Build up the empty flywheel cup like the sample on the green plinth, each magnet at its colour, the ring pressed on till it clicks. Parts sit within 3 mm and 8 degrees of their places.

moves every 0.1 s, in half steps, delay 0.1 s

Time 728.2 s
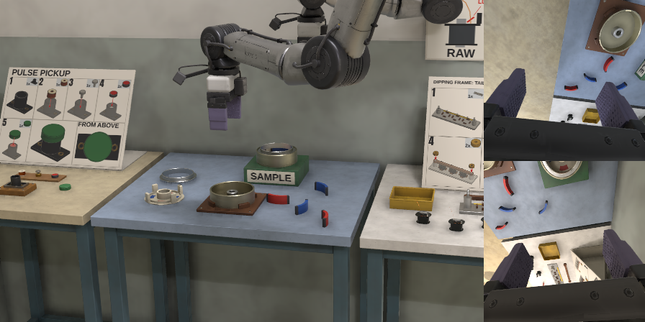C517 R543595770500600499527501596094e624554770 L489609691499600499529501596094e542565630

hold
B500500503
B500500511
B500500523
B500500534
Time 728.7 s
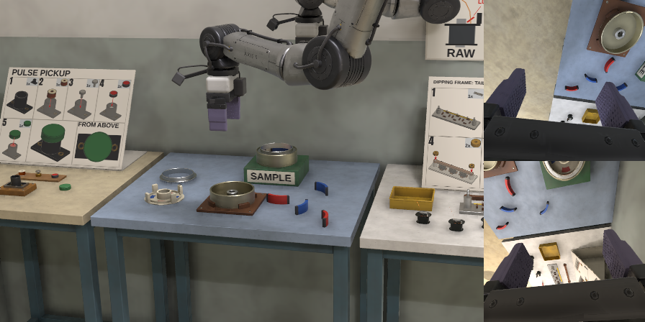C517 R540595769500600499524501597094e623554770 L488609689499600499526501596094e542565629

B500500545
B500500554
B500500561
B500500568
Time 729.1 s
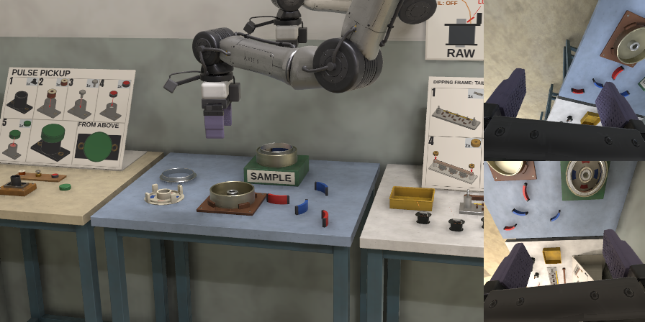C517 R525595760501600499510501599094e608554773 L485609673500600499512501599094e546565622

B500500573
B500500576
B500500577
B500500576
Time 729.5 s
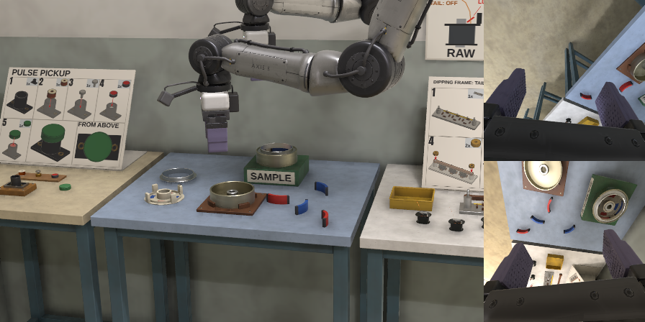C517 R504595742501600499487501599094e583554773 L484609648500600499489501599094e556565613

B500500574
B500500571
B500500566
B500500559
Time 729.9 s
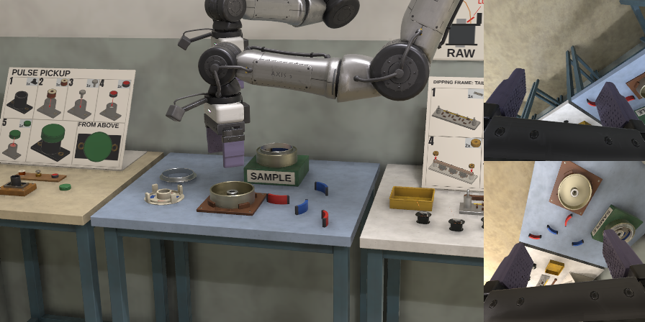C517 R488595719501600499466501594094e557554767 L490609623500600499467501595094e567565605

B500500550
B500500541
B500500531
B500500519
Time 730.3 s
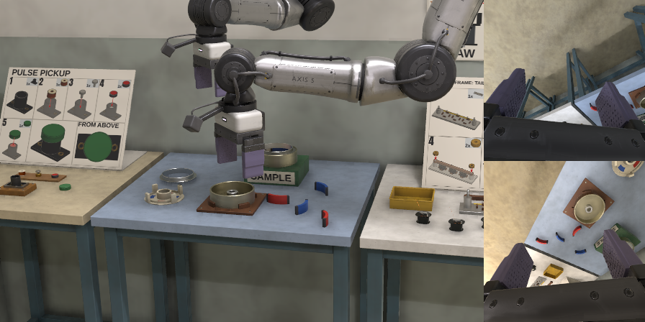C517 R480595703501600500452501588094e540554760 L496609608500600499454501589094e576565601

B500500508
hold
hold
hold
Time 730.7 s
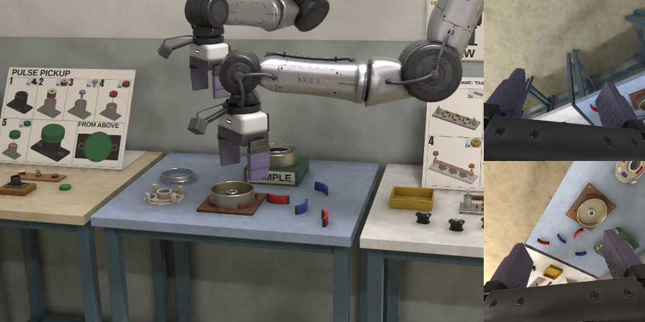C517 R479595700501600499450501587094e537554758 L497609606500600499452501588094e579565600

hold
R500502500 L500502500
R500510500e500510500 L500510500e500510500
R500522500e500522500 L500522500e500522500
R500532500e500534500 L500532500e500534500
R500542500e500540500 L500540500e500540500
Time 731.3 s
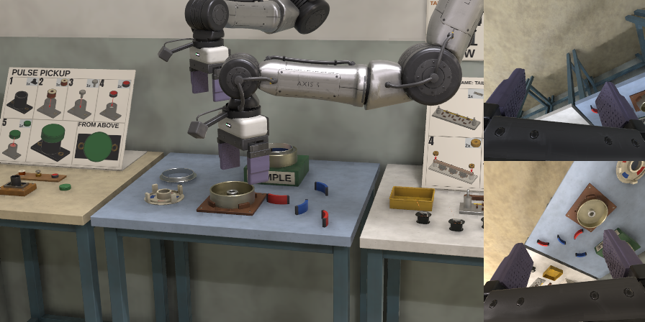C517 R479597700501600499450501587094e537556758 L497612606500600499452501588094e578568600

R500550500e502544499 L500550500e500542500
R500550500e502542499 L500550500e500542500
R500546500e502542499 L500546500e500542500
R500542500e500542500 L500542500e500542500
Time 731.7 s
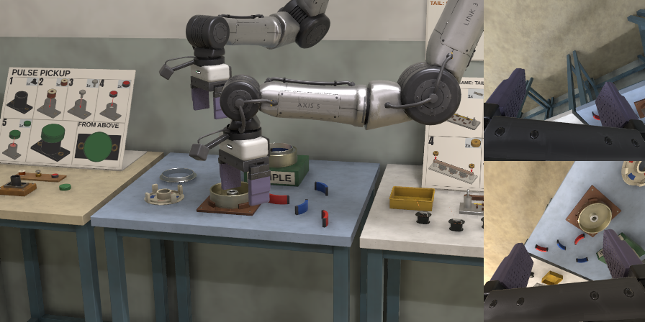C517 R479608700501600499450501587094e537565758 L497622606501600499452501588094e578577600

R500542500e500542500 L500542500e500542500
R500542500e500542500 L500542500e500542500
R500540500e500542500 L500540500e500542500
R500540500e500540500 L500540500e500542500
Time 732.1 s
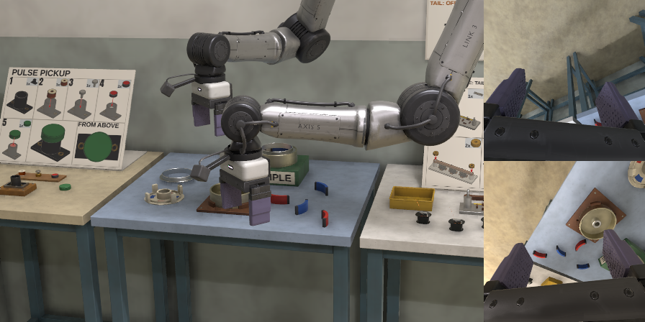C517 R479617700501600499450501587094e537575757 L497632606500600499452501588094e578586600

R500542500e500540500 L500542500e500540500
R500538500e500540500 L500538500e500540500
R500538500e500540500 L500538500e500540500
R500540500e500540500 L500540500e500540500
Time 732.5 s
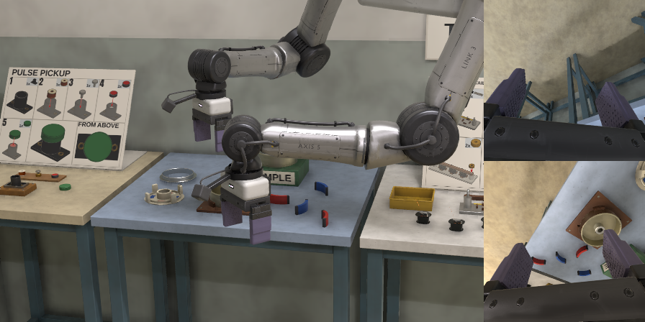C517 R479626700501600499450501587094e537584757 L497640606500600499452501588094e578595600

R500540500e500540500 L500540500e500540500
R500540500e500540500 L500540500e500540500
R500538500e498540501 L500538500e500540500
R500530500e498538501 L500530500e500540500
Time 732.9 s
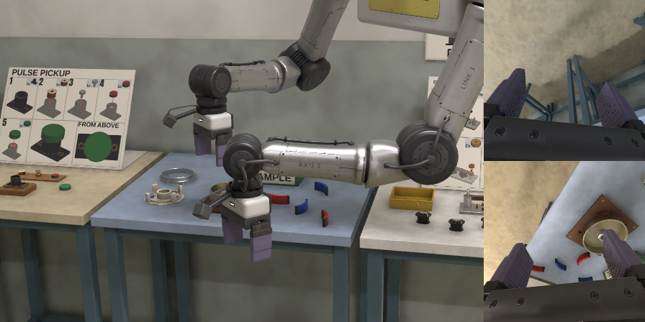C517 R479635700501600499450501587094e537593757 L497649606500600499452501588094e578604600

R500520500e497532502 L500520500e500534500
L500510500
R500502500
hold
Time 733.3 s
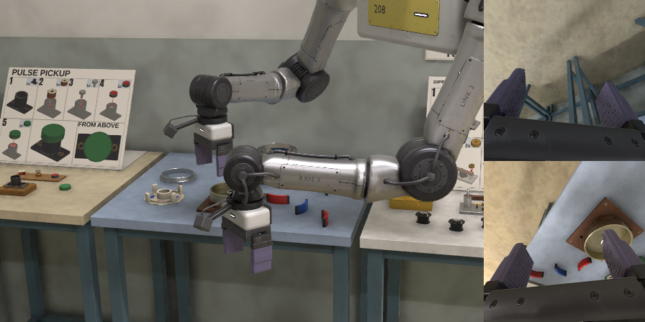C517 R479639700501600499450501587094e537599758 L497654606500600499452501588094e579610600

hold
hold
R492506510500496500460
R481514523500490500460
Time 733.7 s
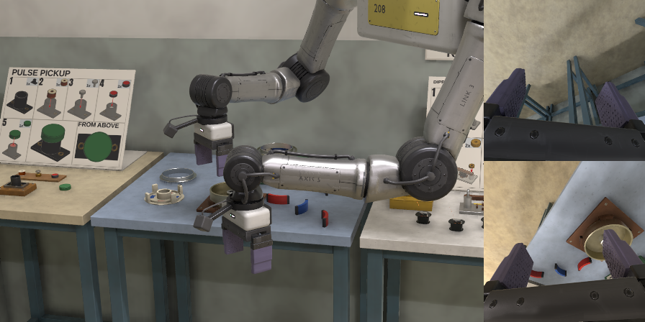C517 R479640700501600499450501587094e537599758 L497654606500600499452501588094e579610600

R461524548500478500460
R441532572500468500500
R426536590500460500460
R422536597500458500466
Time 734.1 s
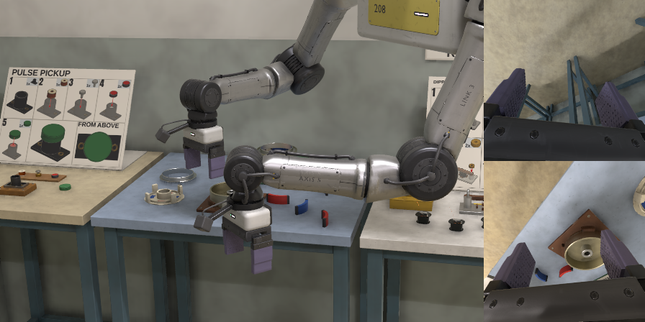C517 R471645710501600500437501578084e533593763 L498654606500600499452501588094e579610600

R422536600500458500500
R422538597498458501500
R424538591499458503500
R430536583501462502500
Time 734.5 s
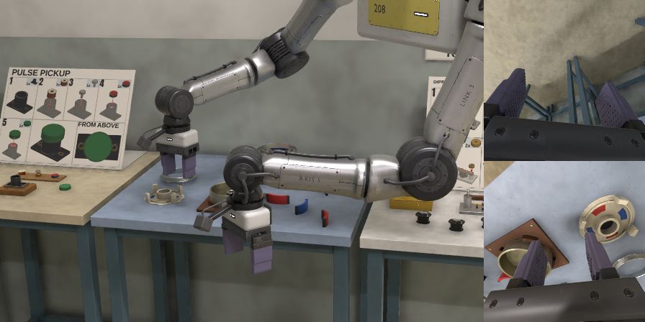C517 R454653732502600499416502554050e524585768 L497654606500600499452501588094e579610600

R453528558501474502500
R474520531501486502500
R493510511
R498504501500498500500
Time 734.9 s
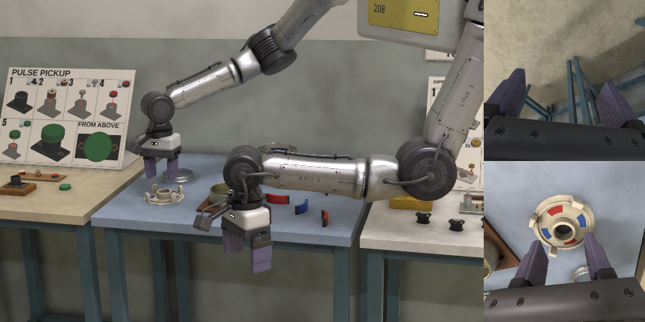C517 R443659745501600500406501535050e517583766 L497654606500600499452501588094e579610600

hold
hold
R502500499
hold
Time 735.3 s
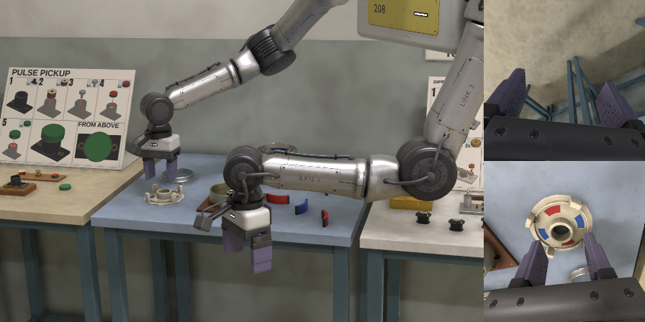C517 R443660745501600500406501534050e517583766 L497654606500600499452501588094e579610600

hold
hold
R502504499
R503512498
R505526497
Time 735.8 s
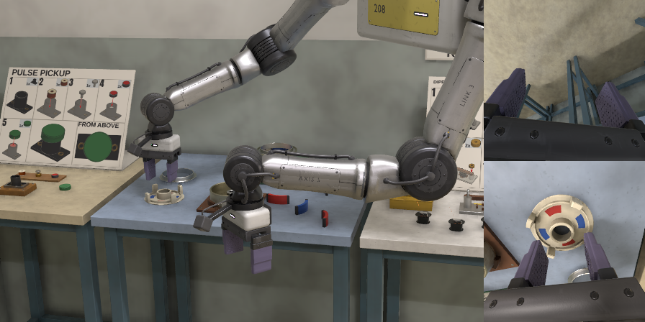C517 R443660745501600500406501534050e517583766 L497654606500600499452501588094e579610600

R504534495
R502538496
R500536500
R498526501
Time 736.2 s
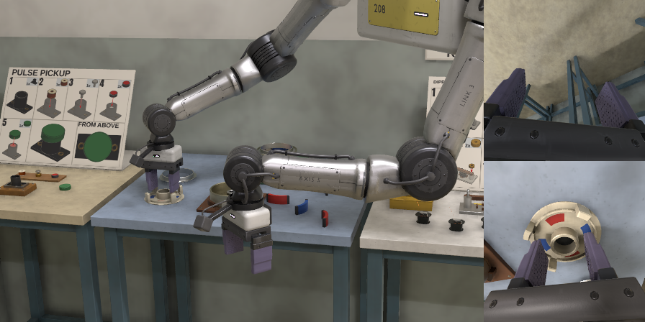C517 R444668745501600500406501534050e517586762 L498654606500600499452501588094e579610600

R500516500
hold
hold
R500500500500500500474
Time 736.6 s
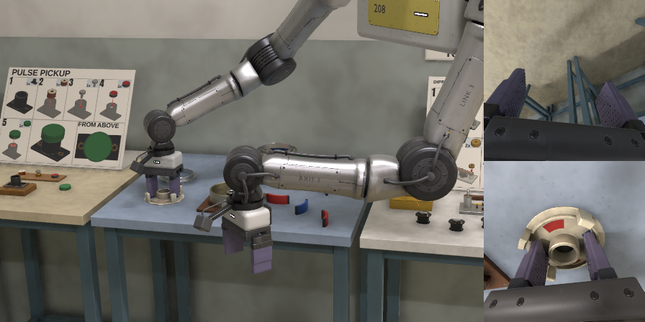C517 R444671745501600500406501534050e516588760 L497654606500600499452501588094e579610600

R500500500
hold
hold
hold
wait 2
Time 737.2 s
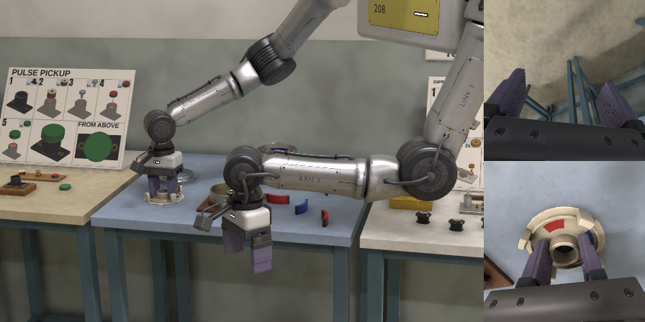C517 R444671745501600500406501534037e516588760 L497654606500600499452501588094e579610600

hold
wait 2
R500482500
R502460499
R511436498500492500500e517476541
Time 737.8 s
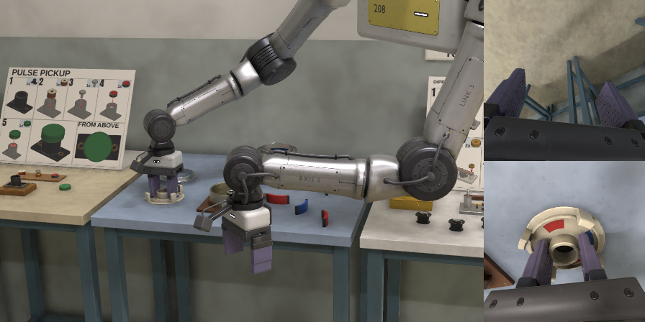C517 R444669744501600500406501534037e517587761 L498654606500600499452501588094e579610600

R523428496500480500500
R546448487500458500500
R567476479499436498500
R581496473499422498500
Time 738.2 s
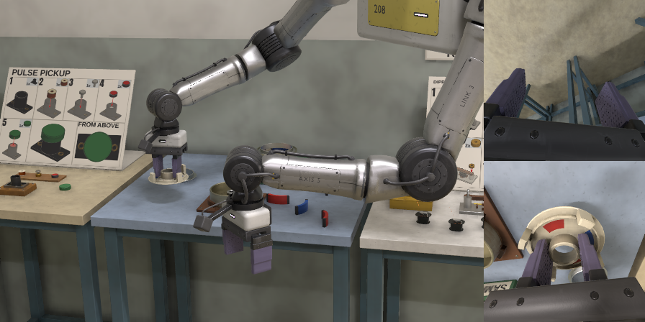C517 R449656743500600501402500518036e521580771 L497654606500600499452501588094e579610600

R588500471500416500500
R590502472500416500500
R589502470499416498500
R588502471501416497500
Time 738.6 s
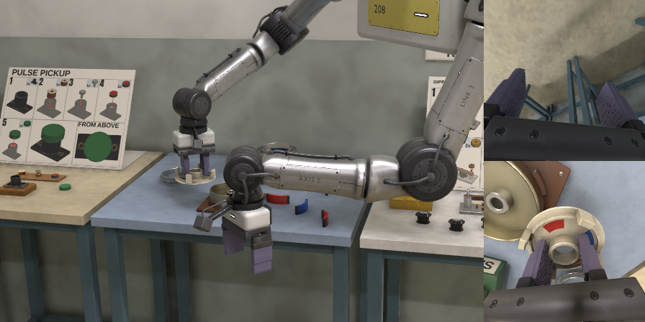C517 R468655736500600501409500458036e526571781 L498654606500600499452501588094e579610600

R582500475500420500500
R567504479500434500500e504480511
R546508484499454498500
R524512490499476498500
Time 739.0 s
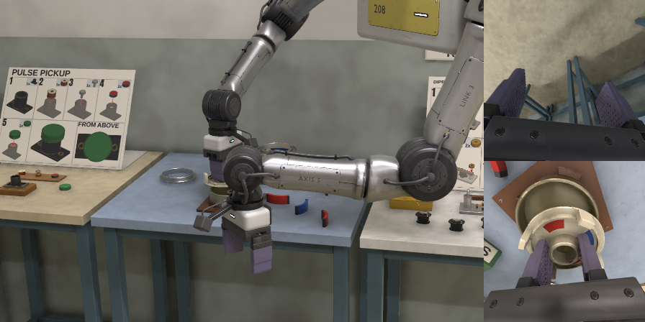C517 R485656730499600502447501415036e527564785 L497654606500600499452501588094e579610600

R508514498500492500500
R502510499
hold
hold
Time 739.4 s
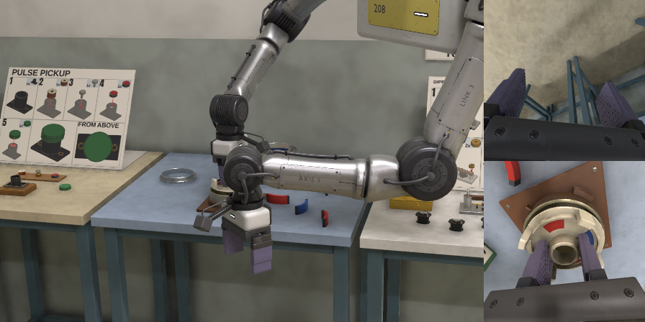C517 R489658729500600501457501410037e528565784 L497654606500600499452501588094e579610600

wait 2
R501502502
R500506504
R500508504
R500510500
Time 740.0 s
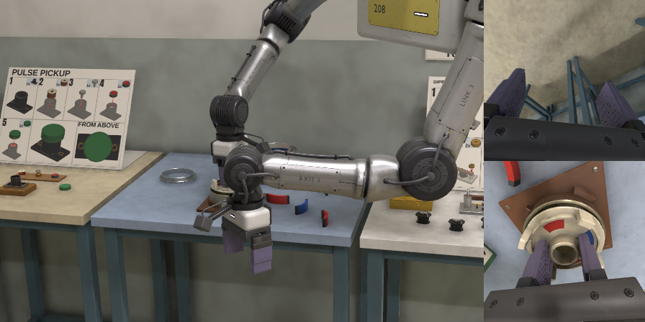C517 R489659729500600501457501410037e528565784 L497654606500600499452501588094e579610600

R501510497
R502510499
R500510500
R501512502
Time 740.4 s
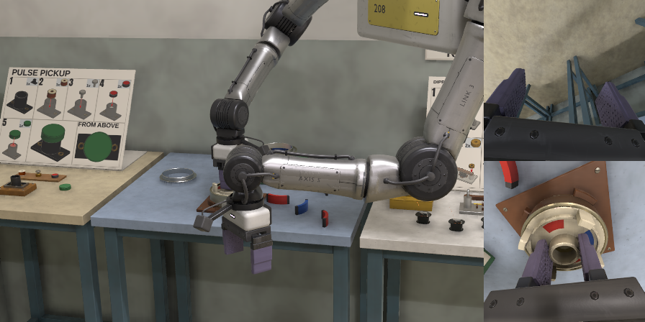C517 R489661729500600501457501410037e529567784 L497654606500600499452501588094e579610600

R501512502
R502512499
R501512502
R501512502
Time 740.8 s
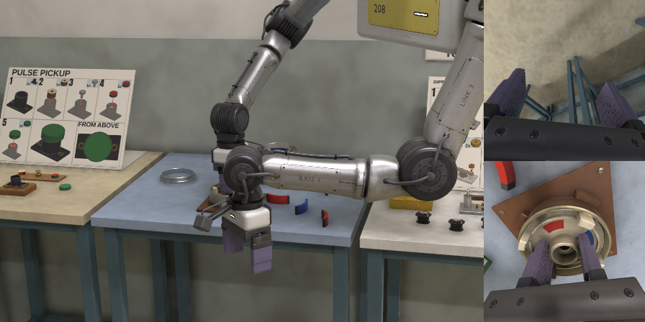C517 R489663729500600501457501410036e529569783 L497654606500600499452501588094e579610600

R501510502
R501510502
R501510502
R501512502
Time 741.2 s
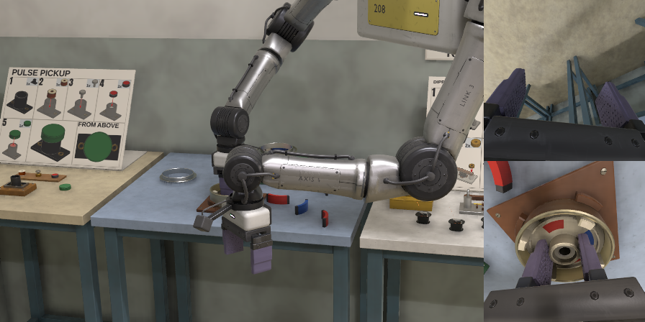C517 R489666729500600501457501410036e530571782 L497654606500600499452501588094e579610600

R502508503500500500515
R501504502500500500512
hold
hold
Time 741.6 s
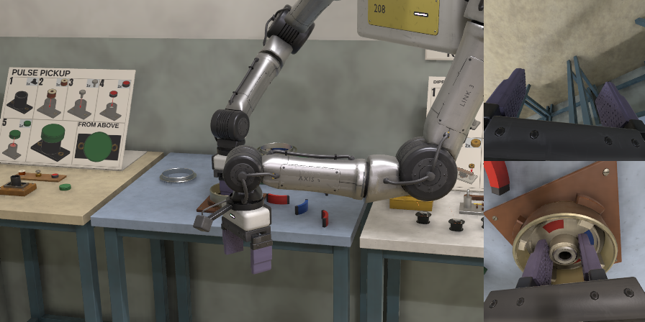C517 R489668729500600501457501410036e530572781 L497654606500600499452501588094e579610600

hold
hold
hold
hold
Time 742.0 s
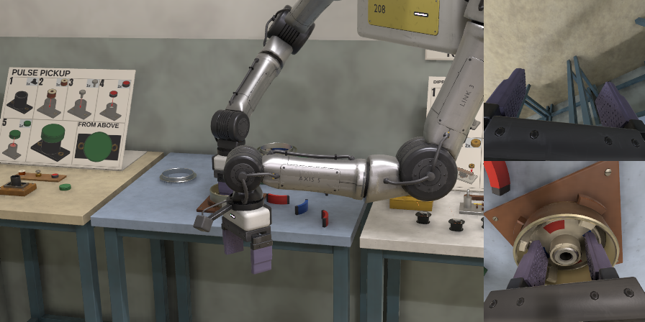C517 R489668730500600501457501410051e530572781 L497654606500600499452501588094e579610600

hold
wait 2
R502476499
R502454496500500500482
R504454495500504500500
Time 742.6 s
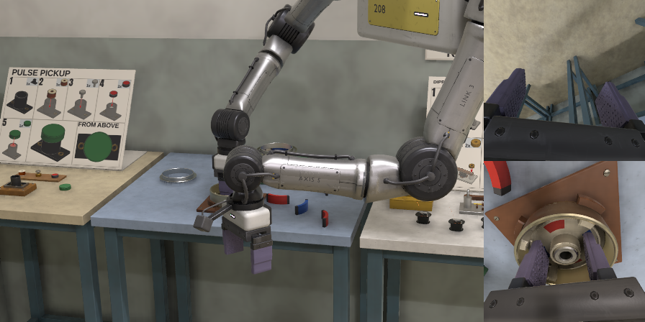C517 R490666729500600501457501410048e530571782 L498654606500600499452501588094e579610600

R514464489500510500500e504484511
R544482469500528500500
R576496453500548500500
R600500437499560498500
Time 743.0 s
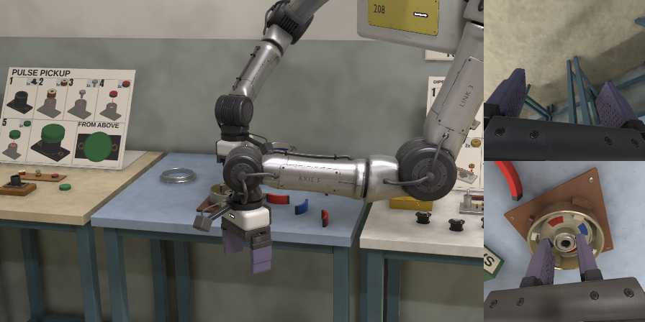C517 R494658726500600501448501415030e531567785 L497654606500600499452501588094e579610600

R612500429499564498500e598570477
R612500427500566500500e616578464
R612500427500568500500e623574453
R608500427500568500500e628564441
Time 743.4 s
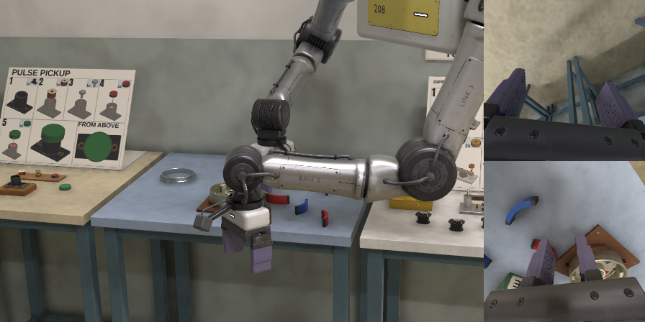C517 R516658711500600501414501449030e552582780 L497654606500600499452501588094e578610600

R601500431500564500500e627552432
R585502440500554500500
R566504454500540500500
R537506476500522500500
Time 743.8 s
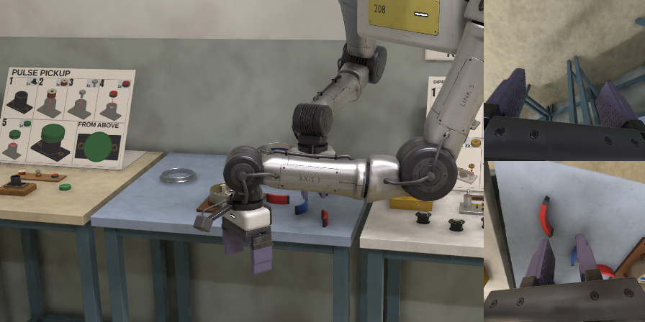C517 R538658696501600500400501494030e578593766 L498654606500600499452501588094e578610600

R514510492500508500500
R502508499
hold
hold
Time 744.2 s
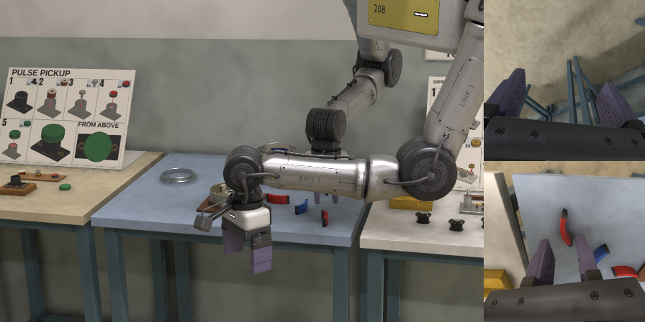C517 R543659693501600501400501505030e585594762 L497654606500600499452501588094e579610600

hold
hold
R500506500
R499516498
R499530498
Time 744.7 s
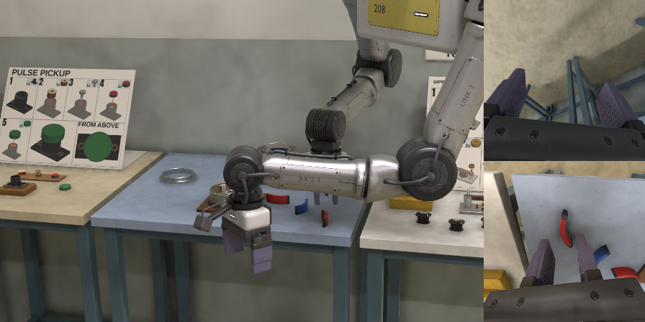C517 R543660693501600500400501504030e585595762 L497654606500600499452501588094e579610600

R501540497
R502534499
R502522499
hold
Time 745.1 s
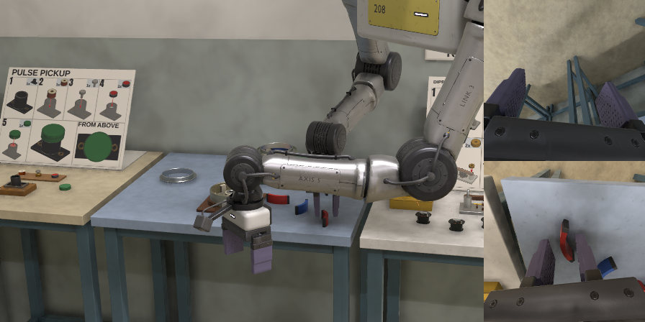C517 R543668693501600501400501504030e584596760 L498654606500600499452501588094e579610600

R500502500
R500500500500500500470
hold
hold
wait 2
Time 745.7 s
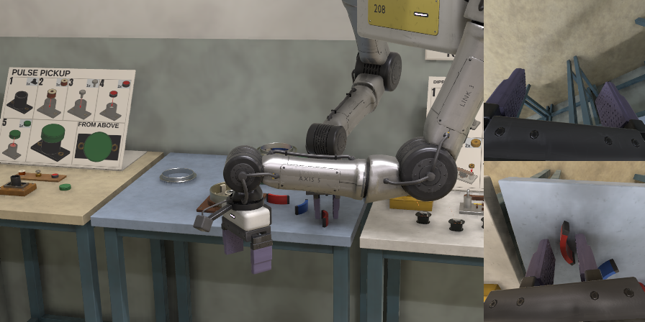C517 R543669693501600501400501504029e584596759 L497654606500600499452501588094e579610600

hold
hold
hold
hold
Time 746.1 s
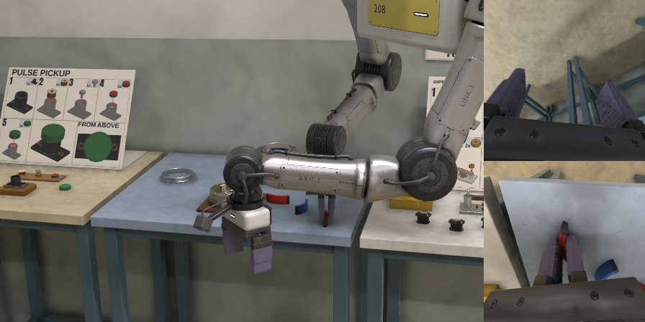C517 R543669693501600500400501504010e584596759 L497654606500600499452501588094e579610600

hold
R489476509500502500500
R473452518500504500500
R444434542500508500500
R417428563500512500500e459472548
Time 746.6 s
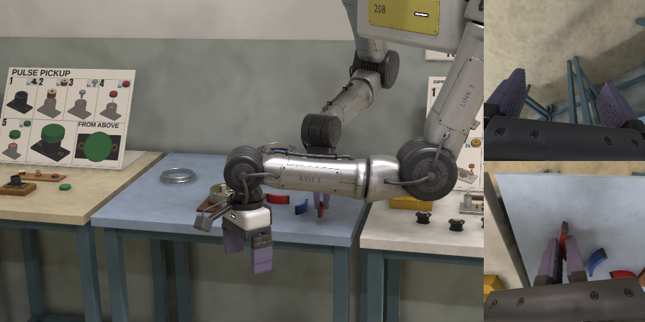C517 R539662696501600500400501506010e583595762 L498654606500600499452501588094e579610600

R400454575502514499500e451474543
R397486577502516499500e449480535
R395500578500516500500e447482529
R399502576500514500500e450484525
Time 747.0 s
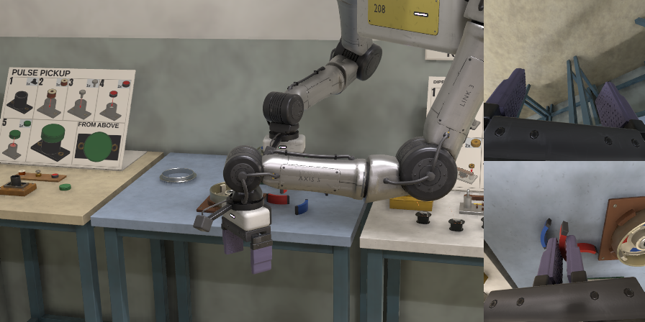C517 R518653712501600500402501518010e572590771 L497654606500600499452501588094e579610600

R412502568500512500500
R429502553501510502500
R460510531501506502500
R486518511
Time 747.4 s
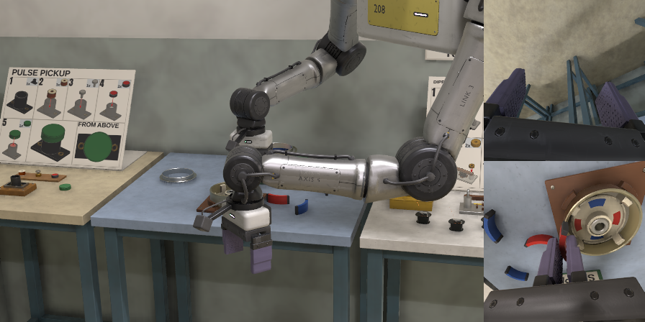C517 R500654726501600501403501526010e563586776 L497654606500600499452501588094e579610600

R498514501
hold
hold
hold
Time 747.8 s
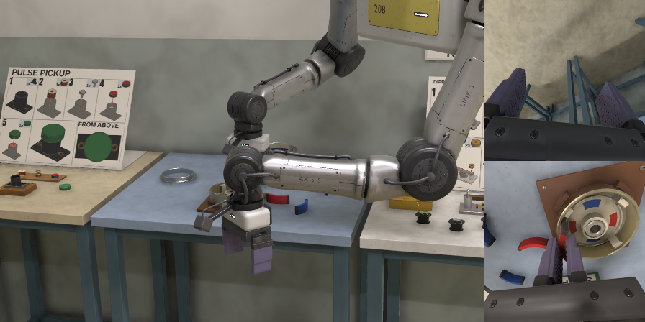C517 R499656727501600500404501526010e562587775 L498654606500600499452501588094e579610600

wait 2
R498504501
R498506501
R498508501
R500510500
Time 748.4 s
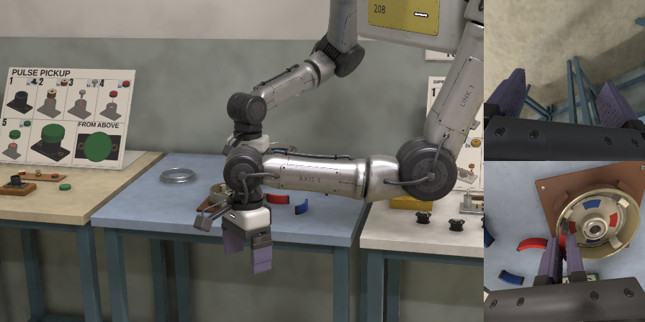C517 R499657727501600501404501526010e562587775 L497654606500600499452501588094e579610600

R500510500
R500508500
R500508500500502500500
R501510502
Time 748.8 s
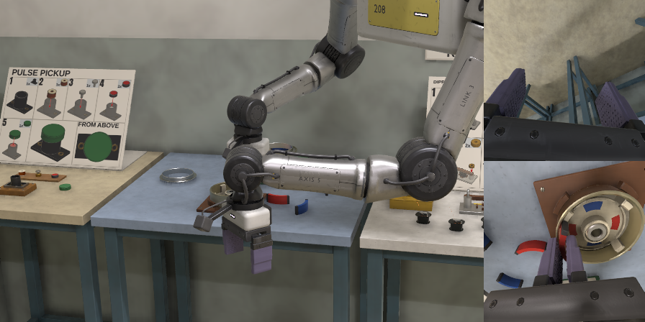C517 R499659727501600500403501526010e562588774 L497654606500600499452501588094e579610600

R503512501
R502512499500500500514
R500508500500500500508
R500502500
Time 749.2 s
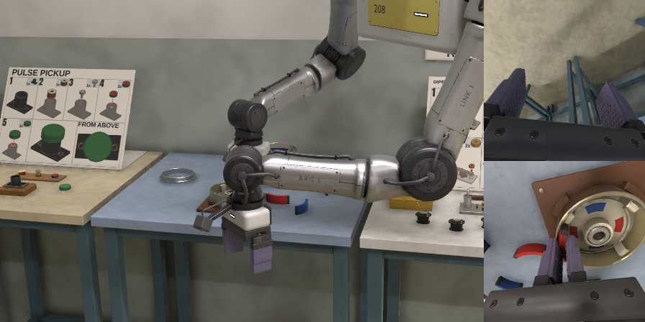C517 R499661727501600500404501527010e562589773 L497654606500600499452501588094e579610600

hold
hold
hold
hold
